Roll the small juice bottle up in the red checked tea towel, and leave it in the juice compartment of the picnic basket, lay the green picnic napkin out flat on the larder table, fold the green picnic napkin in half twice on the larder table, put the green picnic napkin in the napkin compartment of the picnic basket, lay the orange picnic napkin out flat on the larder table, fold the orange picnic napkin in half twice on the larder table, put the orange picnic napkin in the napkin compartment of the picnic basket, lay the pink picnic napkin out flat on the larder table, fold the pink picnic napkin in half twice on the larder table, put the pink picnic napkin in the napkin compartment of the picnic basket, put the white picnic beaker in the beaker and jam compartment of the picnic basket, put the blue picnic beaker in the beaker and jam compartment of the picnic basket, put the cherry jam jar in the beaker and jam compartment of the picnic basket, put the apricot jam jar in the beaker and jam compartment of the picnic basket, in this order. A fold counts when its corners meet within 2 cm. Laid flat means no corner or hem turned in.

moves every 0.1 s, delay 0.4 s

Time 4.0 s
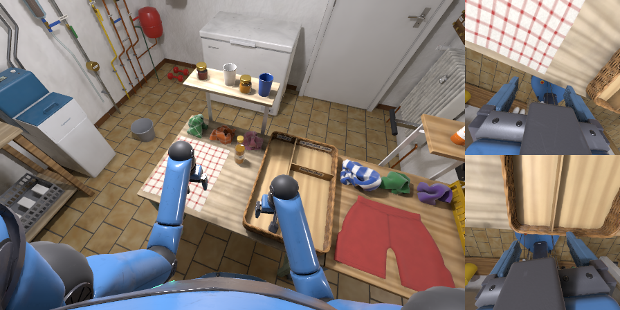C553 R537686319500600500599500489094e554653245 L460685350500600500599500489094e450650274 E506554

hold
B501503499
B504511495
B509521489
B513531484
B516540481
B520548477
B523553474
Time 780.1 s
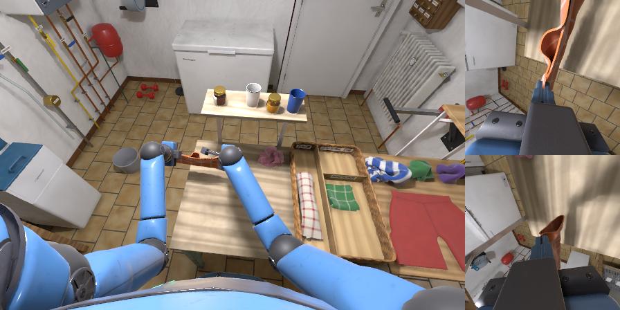C553 R493681382489582557490556418002e536643278 L441684389513582555491556418002e444649278 E506554

R501514496 L499514497
R501514495 L499514496
R500514492501499500500 L499514494
R500514490 L499512492501500500500
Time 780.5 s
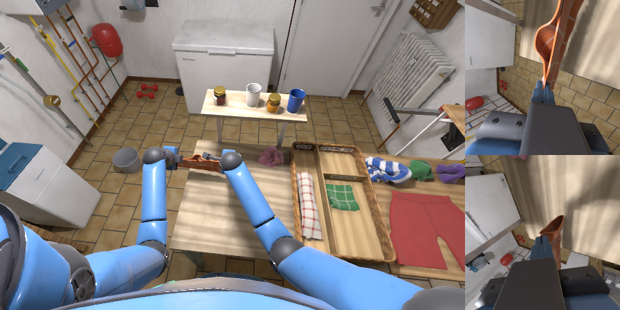C553 R493688381489582556490556417002e537644277 L441691388513583555491556418002e444650277 E506554

R500513489501500500500 L498511490
R499512489 L499510489501500500500
R500512488501500500500 L499510489
R500511488 L499510489501500500500
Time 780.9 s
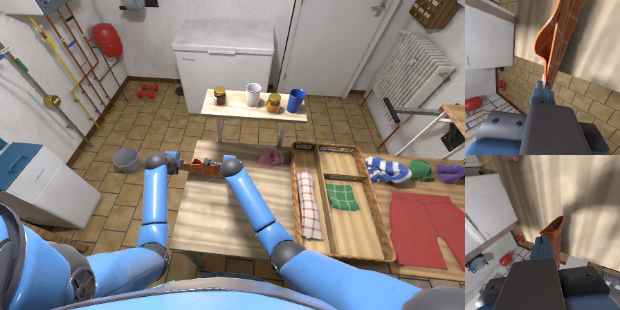C553 R494695378488581557491556418002e538646273 L441698386513582555491556418002e445651274 E506554

R500512488501500500500 L500509489
R499511489 L499509489501500500500
R499511487501500499500 L499509489
R499510487 L499510488501500500500
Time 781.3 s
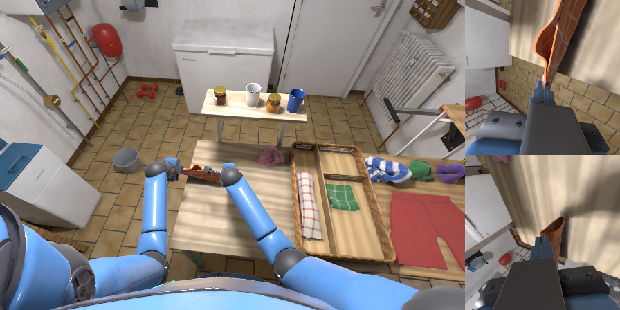C553 R493700374488580558491557419002e539647270 L440702382513582556491557419002e445651270 E506554

R499510487501500500500 L499509488
R499510487 L499509488501500500500
R498510488501500500500 L499508489
R498510487 L499509489501500500500
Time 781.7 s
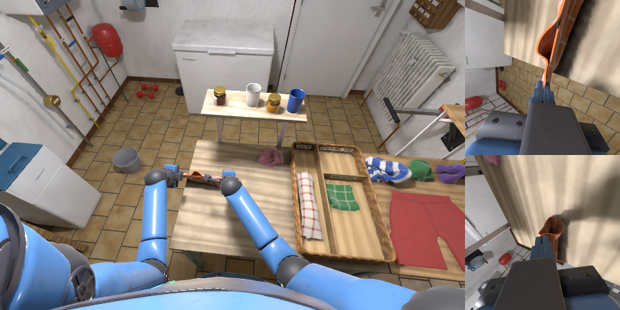C553 R493706368489580559491559420002e541649264 L440707376514581557491559419002e446652264 E506554

R498510487501500500500 L498509488502500500500
R499509487 L498509487
R499510485501500500500 L498509486501500500500
R499510485 L498508486501500500500
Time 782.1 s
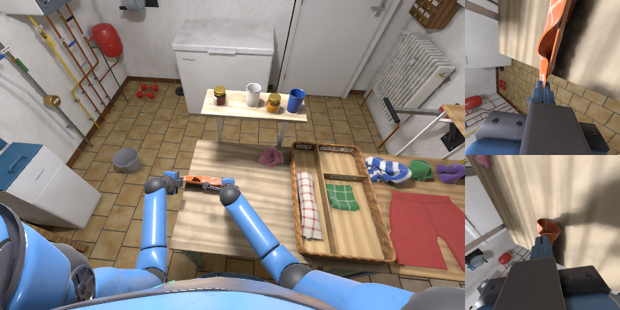C553 R492710362489579561491560420002e542650260 L439711371514580558492560420002e446653259 E506554

R500510486501500499500 L499508487501500500500
R500510486501500499500 L499507488501500500500
R499509487501500500500 L499507487501500500500
R498509486 L498506487
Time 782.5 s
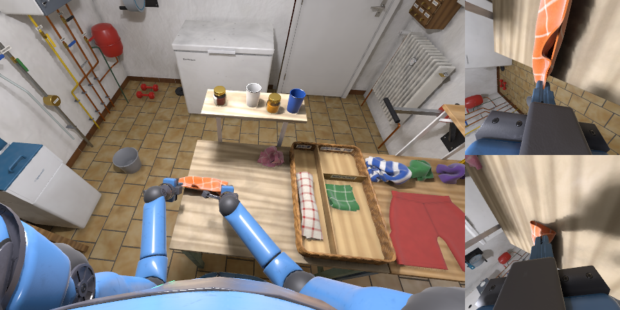C553 R491714357489578562491561421002e544651257 L439715366514579560492561421002e447653255 E506554

R498508484501500500500 L498507485
R498507485 L498506485
R498507486 L498506486
R499506489 L499504489
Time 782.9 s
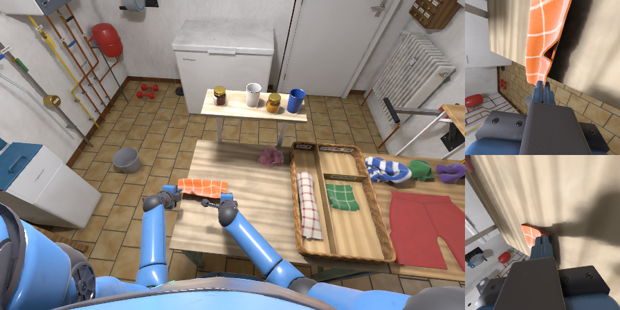C553 R491719351489577563491562422002e546652254 L438718361514578561492562422002e449652250 E506554

R499504492 L499503492
L499502495
R500501499
hold
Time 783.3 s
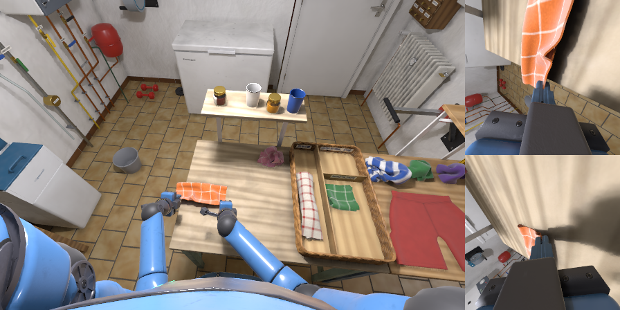C553 R490722344489576564491563423002e547652251 L437721354514578561492563423002e450652245 E506554

hold
hold
hold
hold
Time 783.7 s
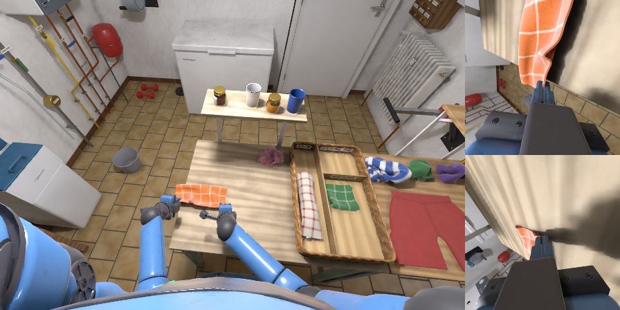C553 R490723342489576564491563423002e548652250 L437722352514578561492563422002e451652243 E506554

R501500498 L501500498
R502500496 L502501496
R503500494 L503502494
R503500493 L504502493
R504501492 L505502492
R504501492 L505502493
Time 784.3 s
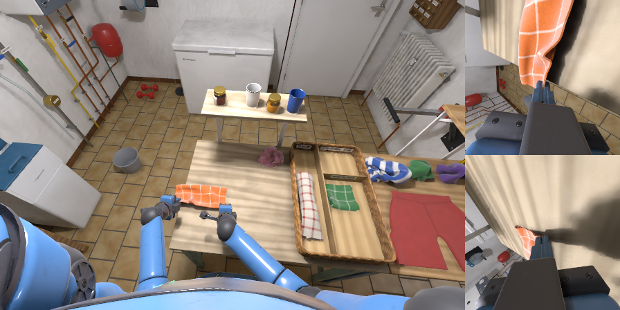C553 R490723341489576564491563423002e549652249 L437723351514578561492563422002e451652242 E506554

R503501494 L503501494
R501500496 L502501496
R500500498 L502501498
L501501499
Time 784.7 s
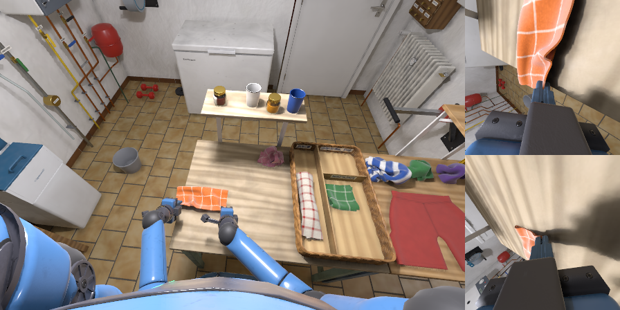C553 R492724338489576564491563423002e551652246 L439724348514578561492563422002e452651240 E506554

hold
hold
hold
hold
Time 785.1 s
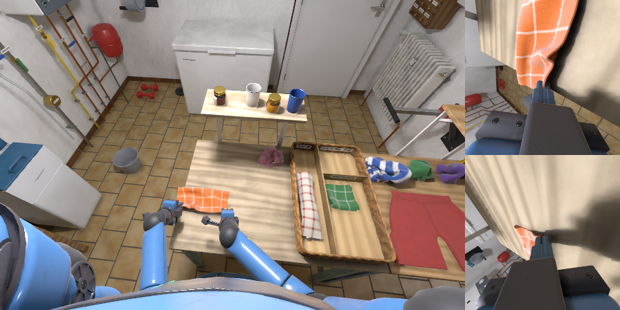C553 R492724337489576564491563423002e552653246 L440724347514578561492563422002e452651238 E506554

L500499500500500500514
L500499500500500500510
hold
hold
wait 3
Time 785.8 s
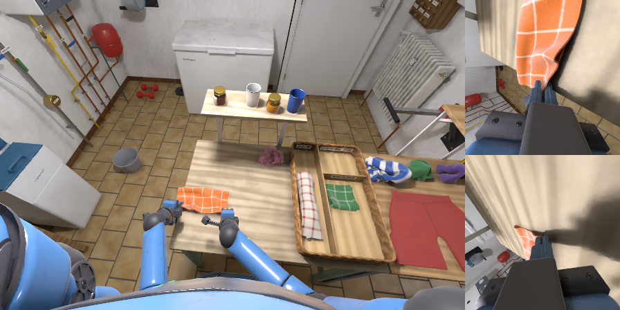C553 R492724337489576564491563423002e551652246 L440724347514578561492563422016e452651238 E506554

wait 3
L498500500
L496499500
L494499500
L492499500
L491499499
L491498499
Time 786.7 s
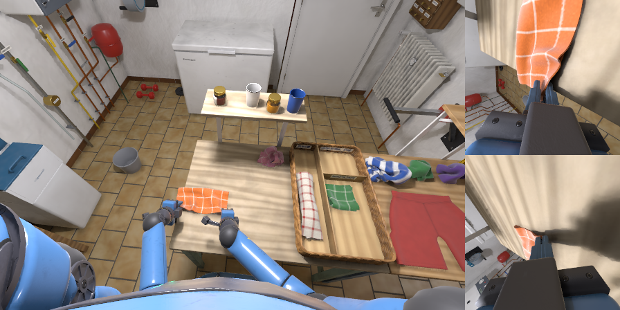C553 R492724337489576564491563423002e551652246 L439724347514578561492563422012e452651238 E506554

L490498500
L489498500
L489498500
L490498500
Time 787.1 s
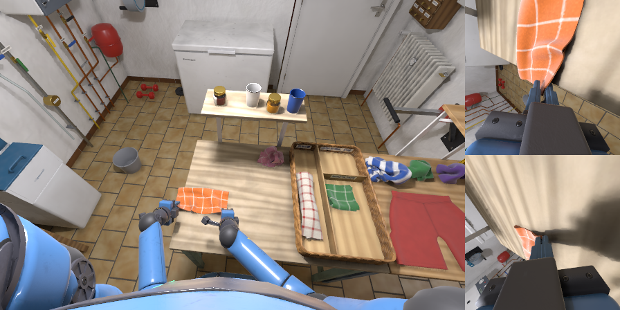C553 R492724337489576564491563423002e552653246 L435723347514578561492563422012e453651240 E506554

L491498500
L490498500
L489498500
L489498500
